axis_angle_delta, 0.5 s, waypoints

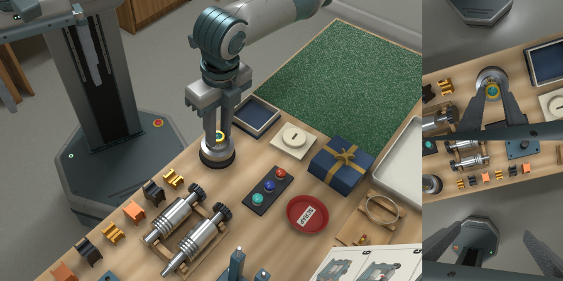R 507 -131 268, 0 0 -100, 0 -100 0, 128. L 582 141 76, 1 0 -100, -21 98 0, 31. Base. Camera 1026 -111 698, -55 29 -78, 47 88 0

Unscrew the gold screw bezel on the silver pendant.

right position: -0.1 0.0 0.0; rotation: 0.08 -0.99 -0.07 0.1
left position: -0.4 0.0 0.1; rotation: 0.00 0.00 1.00 62.9; gripper: 2.1
base: 0.0 0.0 0.0
